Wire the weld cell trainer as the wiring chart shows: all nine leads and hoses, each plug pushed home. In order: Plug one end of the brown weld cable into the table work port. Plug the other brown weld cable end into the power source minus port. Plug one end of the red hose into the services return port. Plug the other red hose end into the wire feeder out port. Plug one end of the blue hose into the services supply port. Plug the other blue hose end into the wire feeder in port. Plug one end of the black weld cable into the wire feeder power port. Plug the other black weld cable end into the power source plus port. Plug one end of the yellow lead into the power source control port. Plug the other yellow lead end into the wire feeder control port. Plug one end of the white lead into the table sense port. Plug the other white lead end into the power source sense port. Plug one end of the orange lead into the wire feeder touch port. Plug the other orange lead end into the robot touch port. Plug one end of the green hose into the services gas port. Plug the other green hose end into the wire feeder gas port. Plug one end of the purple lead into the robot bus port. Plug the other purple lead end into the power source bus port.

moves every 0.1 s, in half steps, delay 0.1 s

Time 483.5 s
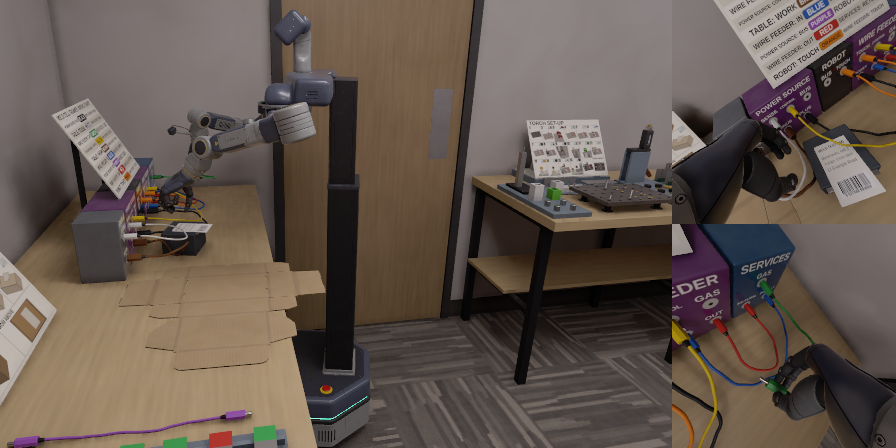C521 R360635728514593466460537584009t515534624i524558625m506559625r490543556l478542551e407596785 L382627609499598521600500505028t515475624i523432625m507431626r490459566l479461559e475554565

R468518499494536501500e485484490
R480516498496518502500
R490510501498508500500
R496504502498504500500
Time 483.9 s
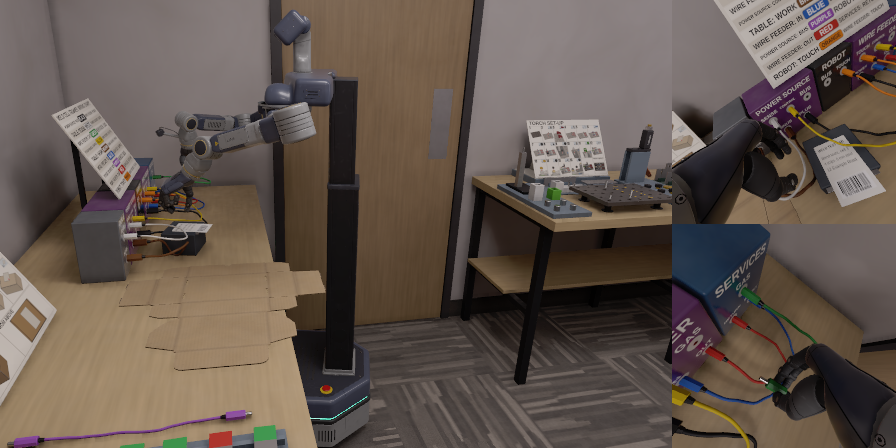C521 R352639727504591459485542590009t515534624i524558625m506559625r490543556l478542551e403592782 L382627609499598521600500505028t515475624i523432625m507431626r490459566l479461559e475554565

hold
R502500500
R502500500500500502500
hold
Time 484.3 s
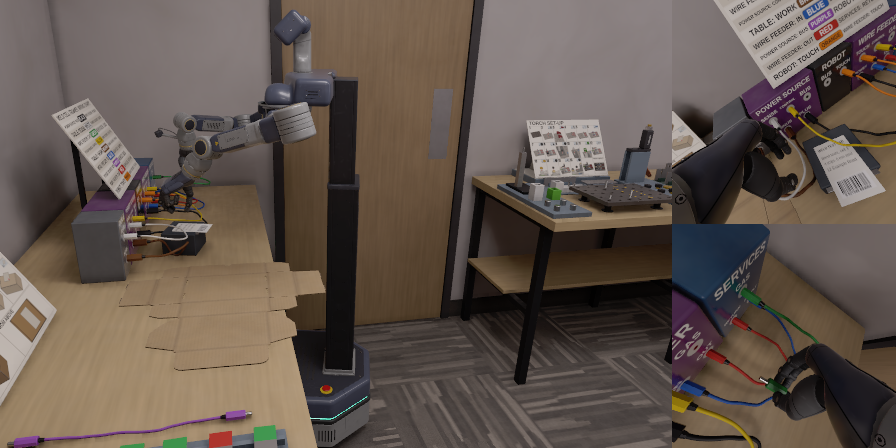C521 R351639727503591458487542590009t515534624i524558625m506559625r490543556l478542551e403593782 L382627609499598521600500505028t515475624i523432625m507431626r490459566l479461559e475554565

hold
R482498498
R461498492500498498500
R441500486500494496500
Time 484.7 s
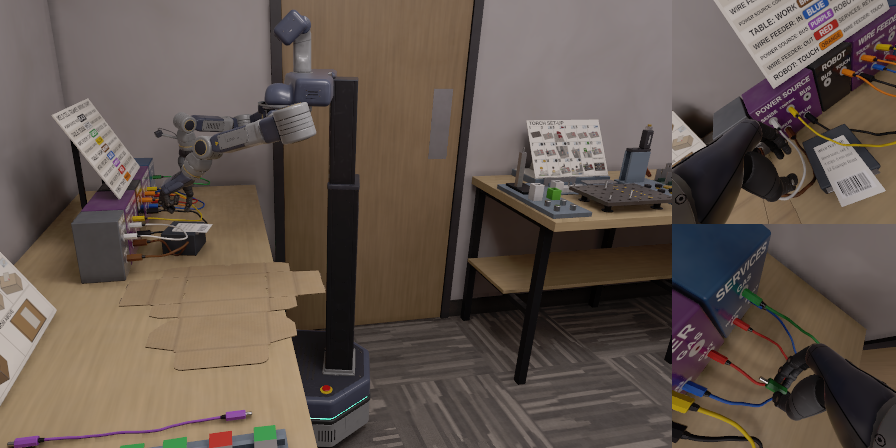C521 R349639726503591458487542590009t515534624i524558625m506559625r490543556l478542551e402592781 L382627609499598521600500505028t515475624i523432625m507431626r490459566l479461559e475554565

R431500483500494496500
R437498486500494498500e466470454
R453498491
R476498498
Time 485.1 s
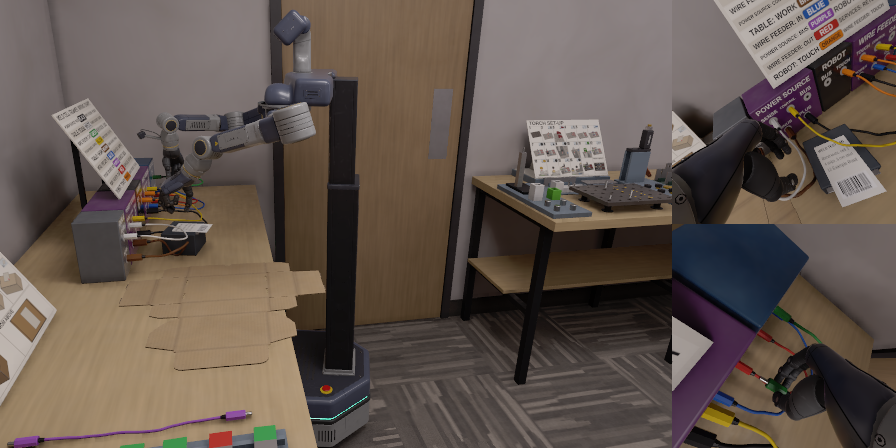C521 R335640723508590458484543589009t515534624i524558625m506559625r490543556l478542551e395587771 L381627609499598521600500505028t515475624i523432625m507431626r490459566l479461559e475554565

R494496501
hold
hold
R488500497500498500500
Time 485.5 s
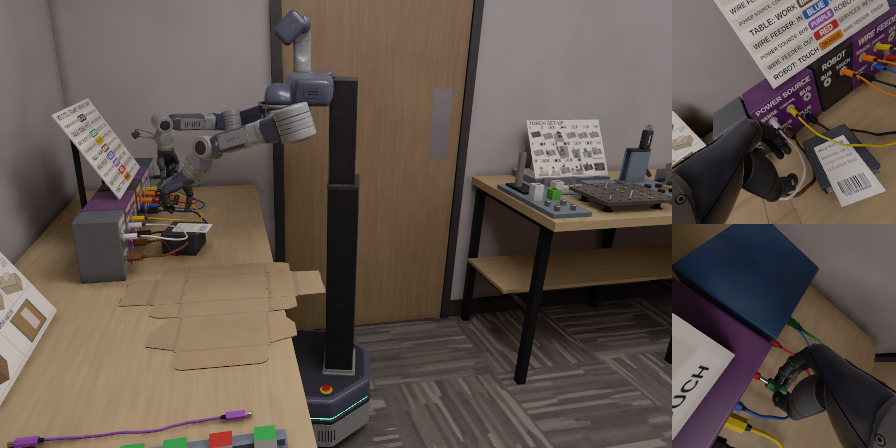C521 R332639722507591458484542589009t515534624i524558625m506559625r490543556l478542551e393586769 L382627609499598521600500505028t515475624i523432625m507431626r490459566l479461559e475554565

R475502493500496498500
R479500494
R488498499
R494498501
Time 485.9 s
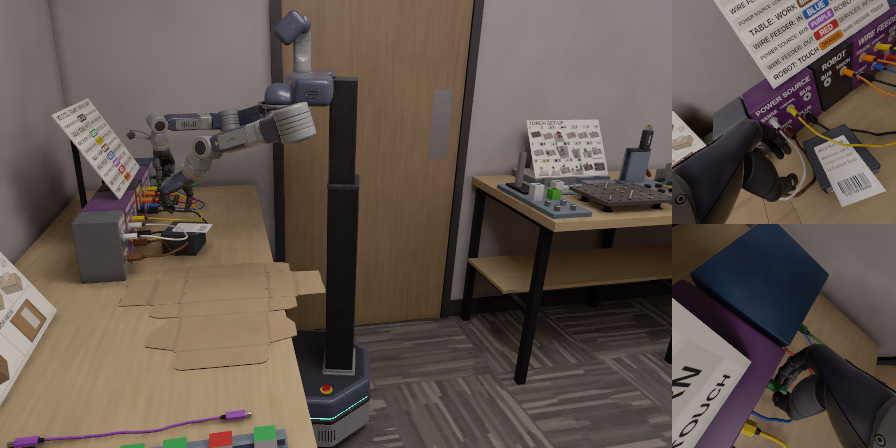C521 R328640721509590458483543589009t515534624i524558625m506559625r490543556l478542551e391585765 L382627609499598521600500505028t515475624i523432625m507431626r490459566l479461559e475554565

R496498502
hold
hold
hold
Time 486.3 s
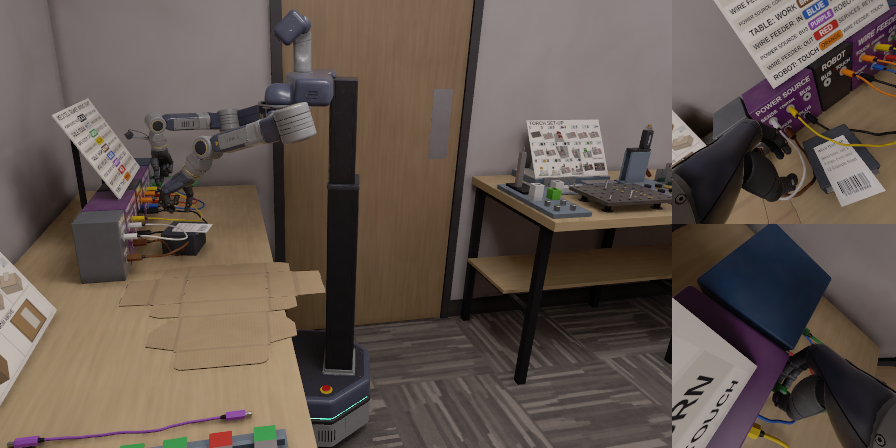C521 R326639721509591458483543589009t515534624i524558625m506559625r490543556l478542551e391584763 L382627609499598521600500505028t515475624i523432625m507431626r490459566l479461559e475554565

R496498498t502527489i497486495m499487494
R490498495t503530487i497485494m499486493
R488496495t503531486i497484493m499485492
R488496495
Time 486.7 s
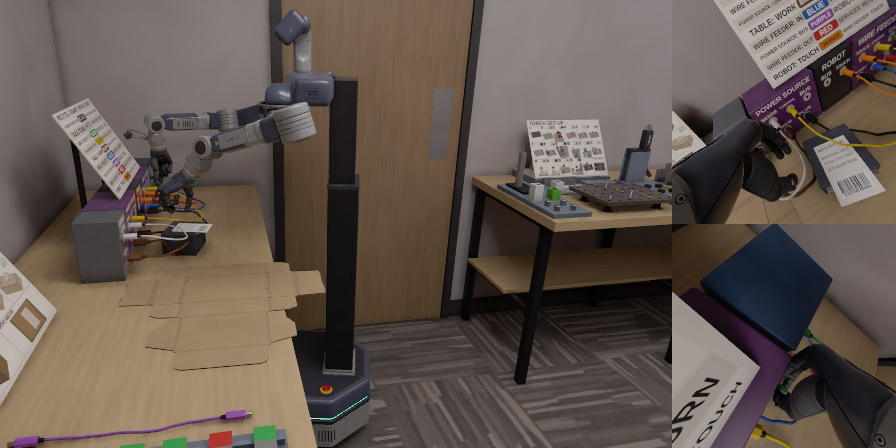C521 R326639720509591459483542589009t514534624i523558625m506559625r490543556l478542551e390584762 L382627609499598521600500505028t515475624i523432625m507431626r490459566l479461559e475554565

R490500495m499485493
R491502493t504530486
R487500493
R484496494
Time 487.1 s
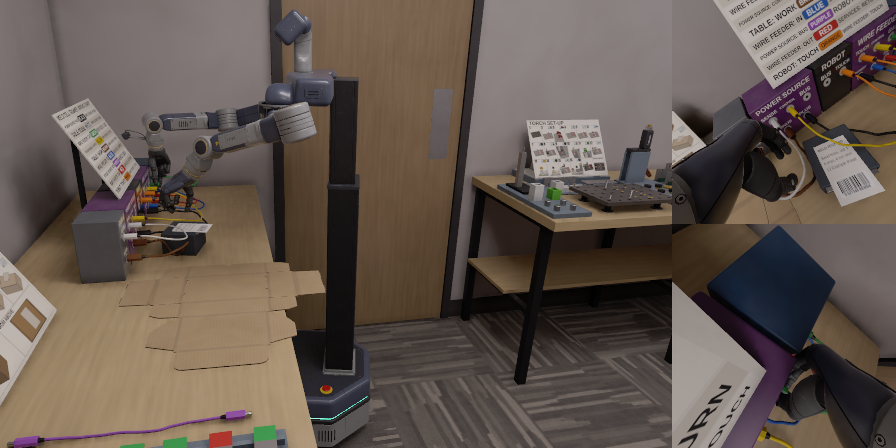C521 R324640720509591459483542589009t513535624i522558625m504559626r490543556l478542551e389583760 L382627610499598521600500505028t515475624i523432625m507431626r490459566l479461559e475554565

R482496496
R482496496
R488496495
R491496493t508530487i498483493m501484492
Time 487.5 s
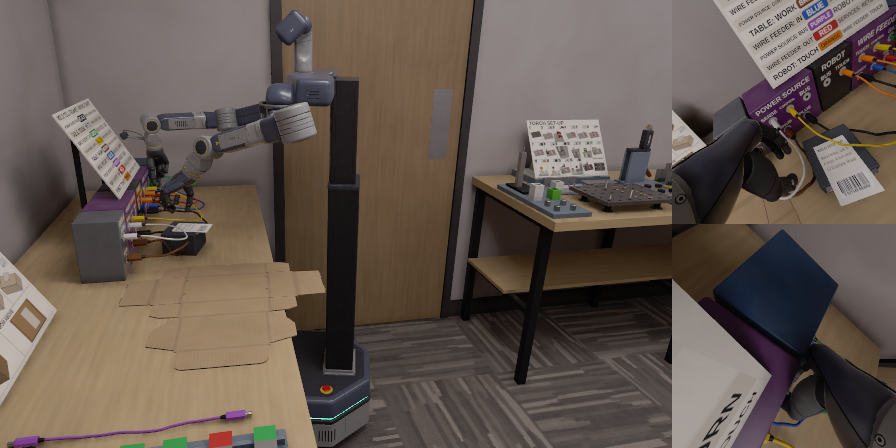C521 R322639720510591459483542589008t512535624i522558625m504559626r490543556l478542551e389582758 L382627609499598521600500505028t515475624i523432625m507431626r490459566l479461559e475554565

R491498491
hold
R497498494
R504498498
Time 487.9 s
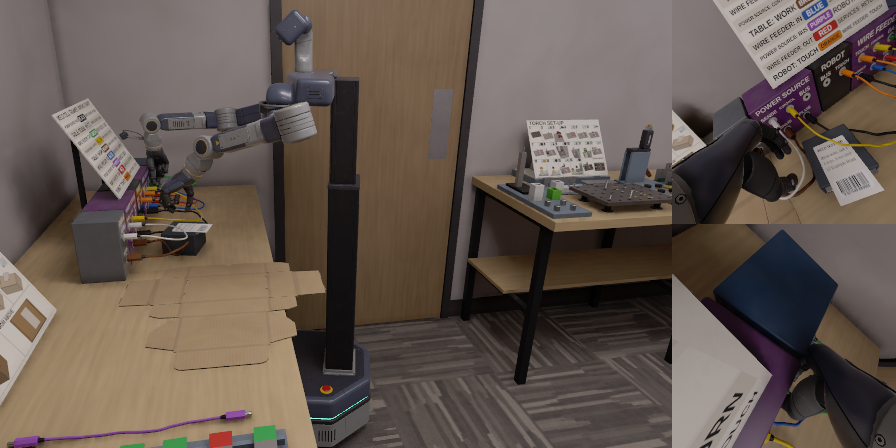C521 R322639720510591459483542589008t512535624i522558625m505559626r490543556l478542551e389582757 L382627610499598521600500505028t515475624i523432625m507431626r490459566l479461559e475554565

hold
R502498498
hold
hold
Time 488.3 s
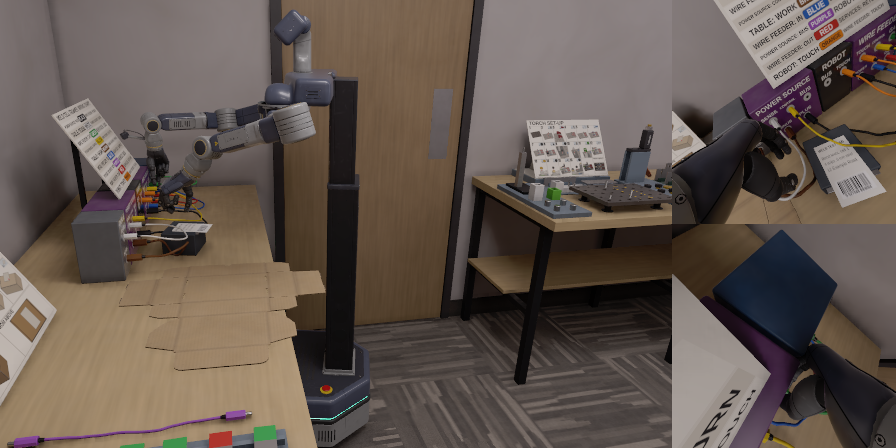C521 R323639720509591459483542589009t513535624i523558625m505559626r490543556l478542551e389583759 L381627609499598521600500505028t515475624i523432625m507431626r490459566l479461559e475554565

R504500498
R506500499t505523491i498487495m500488494
Rt501508498i500495499m500496499
R506498501t499499500i500501500m500501500
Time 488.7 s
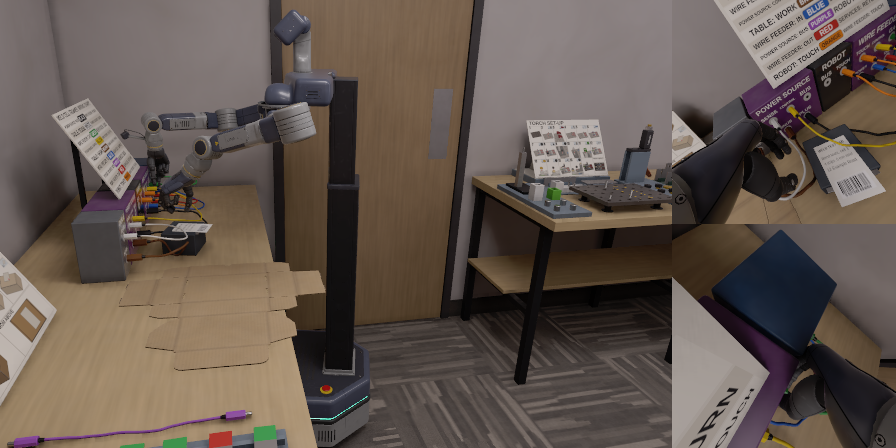C521 R323639720509591459483542589009t514535624i523558625m505559626r490543556l478542551e389583760 L382627609499598521600500505028t515475624i523432625m507431626r490459566l479461559e475554565

Rt499498500i500502500m500502500
Rt499497499i499503499m500503499
R504500500t500496500i499504500m499504500
Rt501495500i500505500m500505500r500498504l500499504
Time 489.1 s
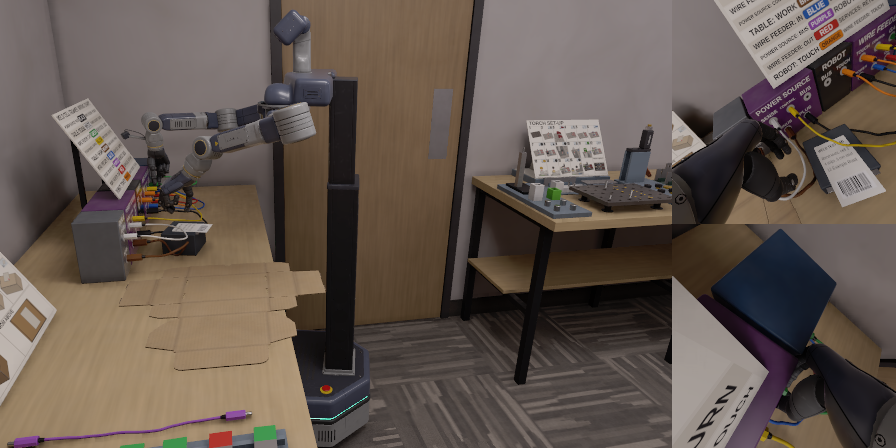C521 R323639720509591458483542589014t514532624i523561626m506562626r490543556l478542551e390583760 L382627609499598521600500505028t515475624i523432625m507431626r490459566l479461559e475554565

Ri501503500m501503500r500499504l500499503
Rr500498507l501498505
R502498502r500500504l501499502
R502496502r500501503l500500502
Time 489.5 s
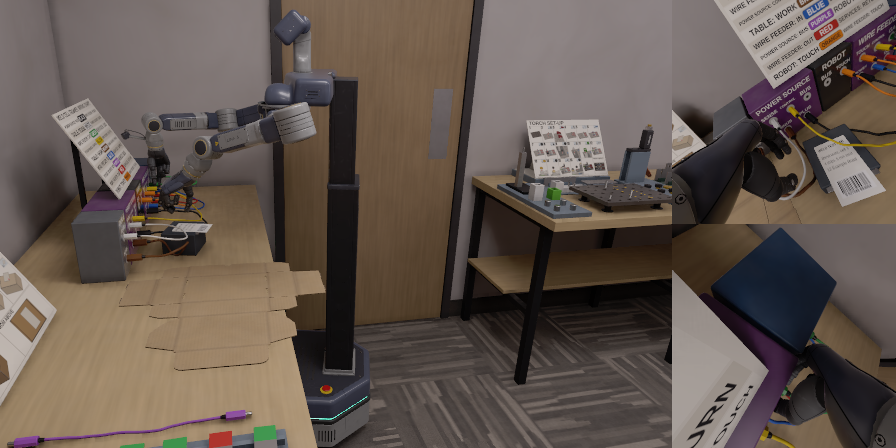C521 R324639720509591458483542589023t514528624i523566625m506566626r490541560l478540554e390583760 L382627609499598521600500505028t515475624i523432625m507431626r490459566l479461559e475554565

R503486508r500500502l500500502
R507474513r500500502
R518464518502500504500e507486531
R536460520503500510500r500499501l501500502
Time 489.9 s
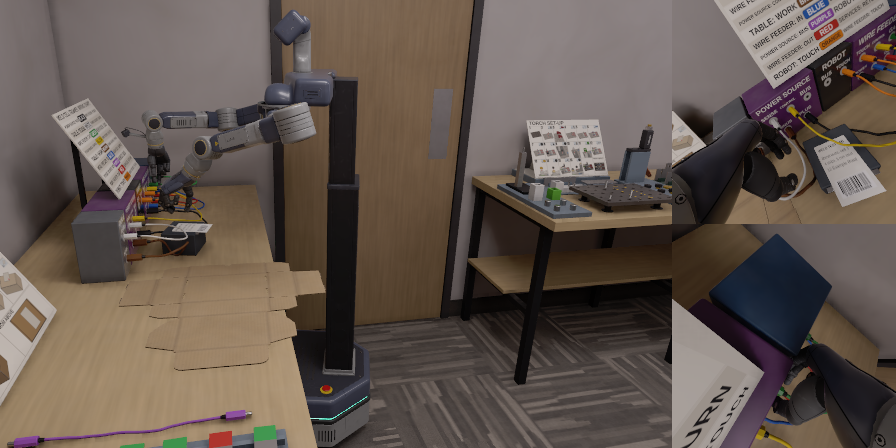C521 R324637721509591458483542589023t514527624i524566625m506566626r490541564l478540557e390583762 L382627609499598521600500505028t515475624i523432625m507431626r490459566l479461559e475554565

R563462516502498516500
R583468512502496520500r500499501
R581474510502496520500e536514562
R566480507502496516500e528506545
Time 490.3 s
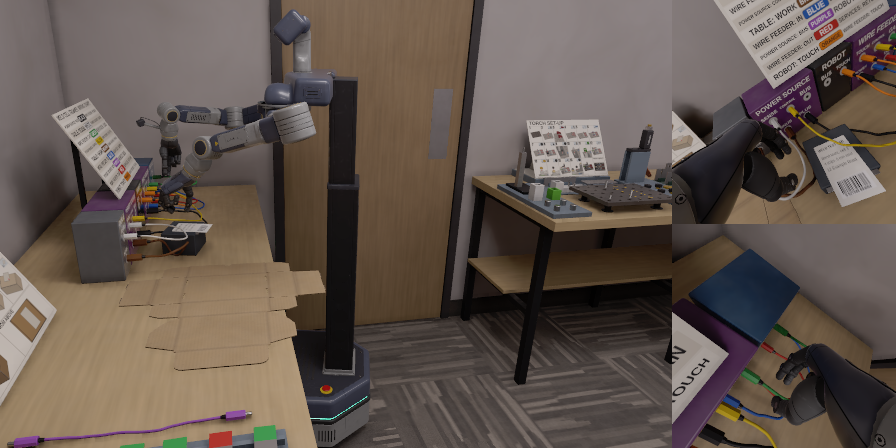C521 R336629724498592461476538589023t514527624i524566625m506566626r490540565l479540559e396584776 L382627609499598521600500505028t515475624i523432625m507431626r490459566l479461559e475554565

R544488502503498510500
R524494500
R512498501500500500500
hold
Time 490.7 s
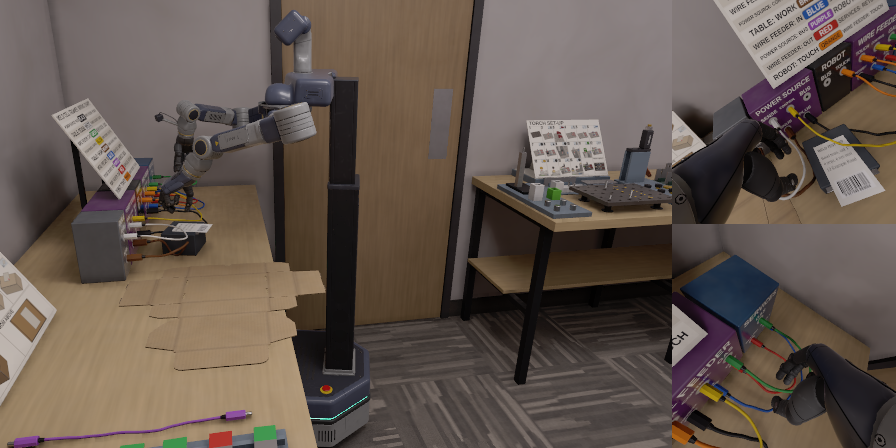C521 R345626725491592462472534590023t514527624i524566625m506566626r490540566l479540559e400585783 L382627609499598521600500505028t515475624i523432625m507431626r490459566l479461559e475554565

hold
R518498522504486502500 L499500488498518500500
R534500542508472505500i500501500m500501500 L493502471496538502500m500501500
R543500551510466505500 L488500463496546504500e503558494
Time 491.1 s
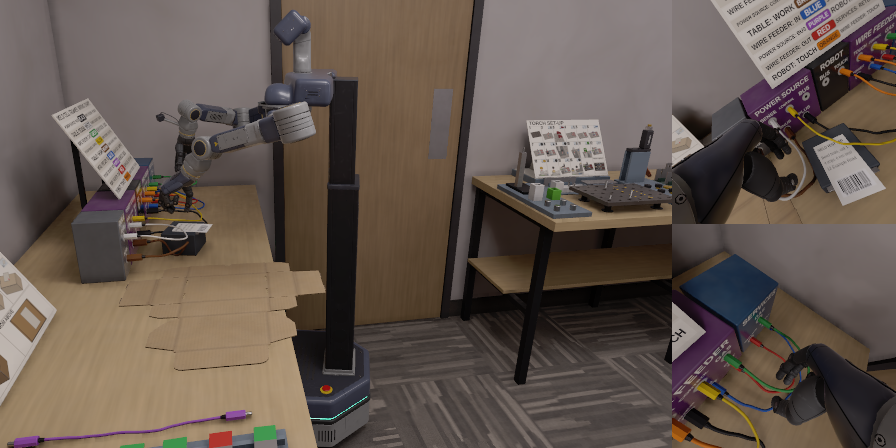C521 R347626726492592463468533589023t514527624i524566625m506566626r490540566l479540559e402585785 L381627608500598520600500500028t515475624i523432625m507431626r490459566l479461559e475553565

R545500553510464505500e556496560 L488500463498550504500
R547500557510462505500t501499501i500501500e568492565 L488500459498556504500t500499500i500501500m500501500
R557502570511454509500e597494574 L483502450495568506500
R568502583513444511500t500499500i500501500m500501500e633496582 L480504442495578508500
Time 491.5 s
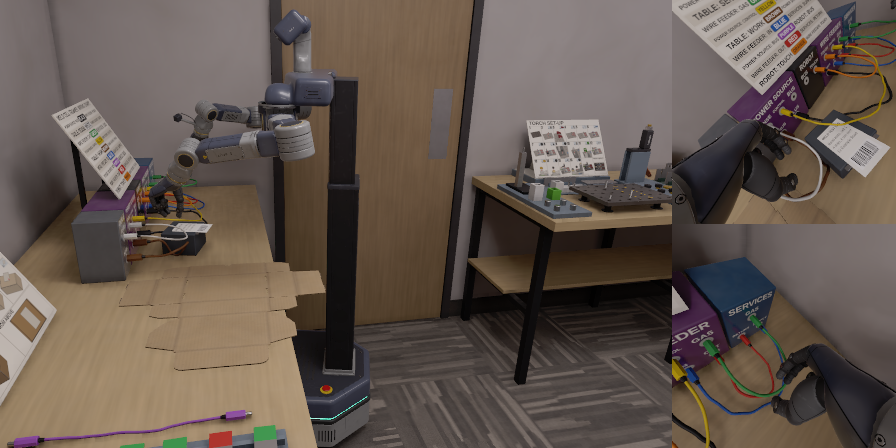C521 R357626738497595468444525579025t515527624i524567625m506567626r490540566l479540559e415585798 L378628599505598517593502463028t515475624i523432625m507432626r490459566l479461559e474566564

R573502590511440513500t500499500e665496575 L480502440497582508500t500499500
R575502590511440515500i500501500m500501500e689496555 L482502438497584508500t500499500i500501500m500501500
R576502588509440515500t500499500e700494526 L482504438497582510500
R572502584507444515500t500499500i500501500m500501500e693490497 L482504438499580508500t500499500
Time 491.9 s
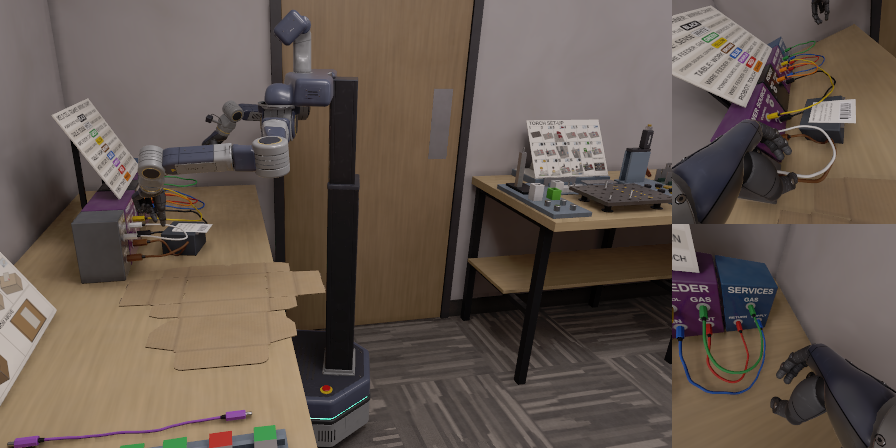C521 R372627757500597476413512548027t515526625i524568625m506568626r490540566l479540559e450584814 L374629585508599511555505416026t515473624i523433625m507433626r490459566l479461559e457575562

R559502572505454515500 L483502446499568506500
R545500555503464512500 L486502458498552504500
R527500535501478506500 L494502475498530502500
L499500490
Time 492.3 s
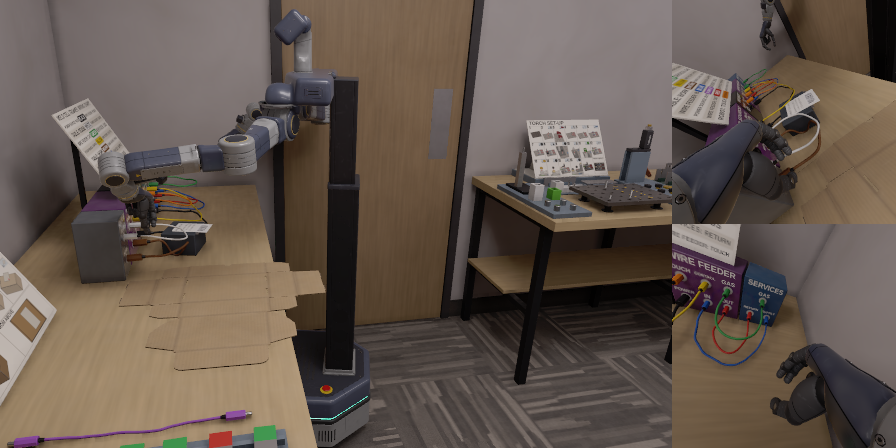C521 R385627772497598479401501515029t515525625i524569625m506569626r490540566l479540559e484582811 L370630574507599509507508401024t515473624i523434625m507434625r490459566l479461559e436575565

hold
R502500500500500500500 L502498498498500500500
hold
hold
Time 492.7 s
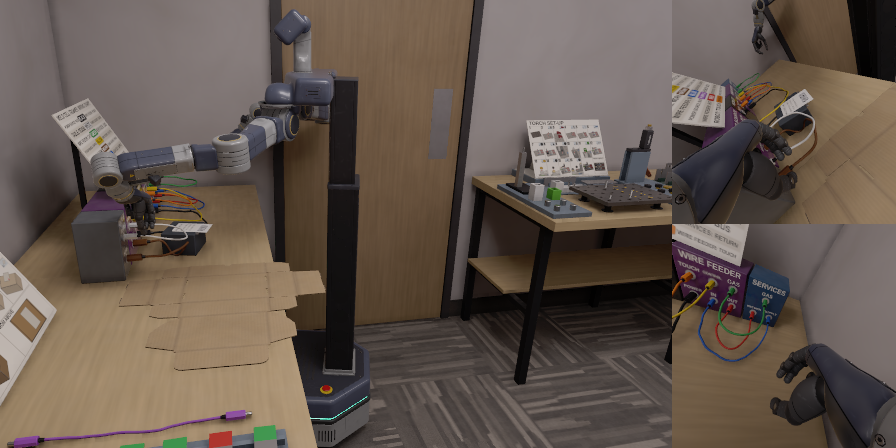C521 R386627774498598479401500511029t515525625i524569625m506569626r490540566l479540559e487581810 L370630573507599508502508400024t515473624i523434625m507434625r490459566l479461559e434574566

B497504501
B491512504
B483522508
B476530511
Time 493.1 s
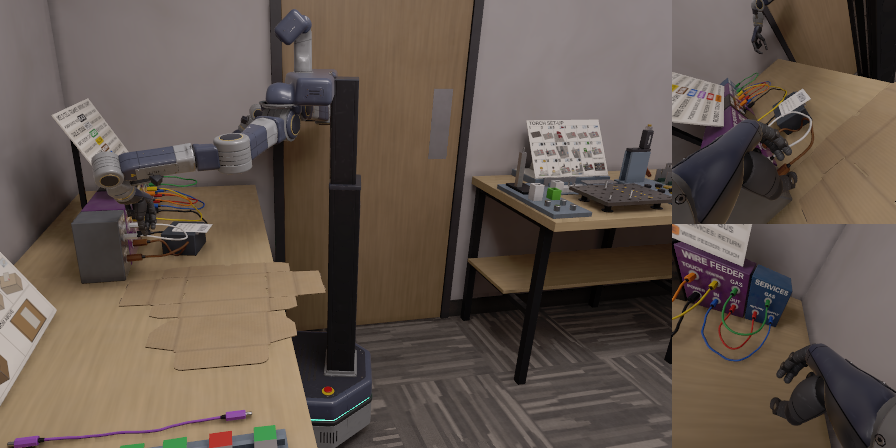C521 R387628771498598478401500510029t515525625i524569625m506569626r490540566l479540559e488581808 L372629570507600507503507400024t515473624i523434625m507434625r490459566l479461559e436574563

L509502489 B471538513
R507494495 B466544515
B463548516
B461549516
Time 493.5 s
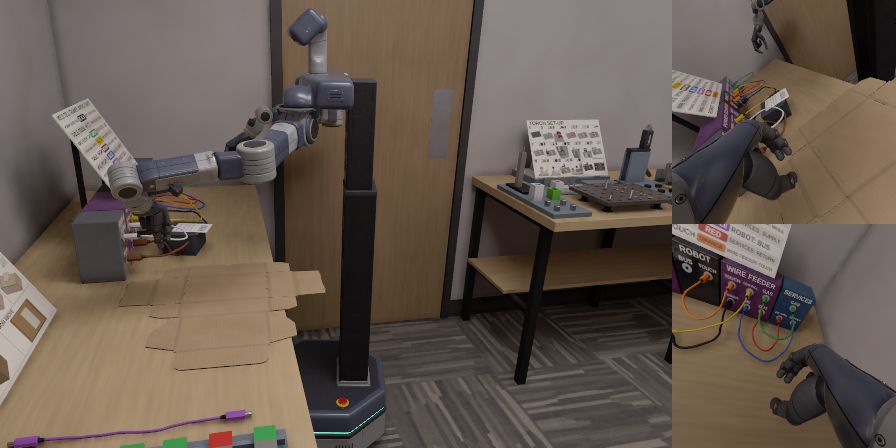C521 R398627748499598479400500506029t515525625i524569625m506569626r490540566l479540559e496581792 L392630546507599508507507401024t515473624i523434625m507434625r490459566l479461559e454574545

B461549517
B463547516
B467544515
B471538513
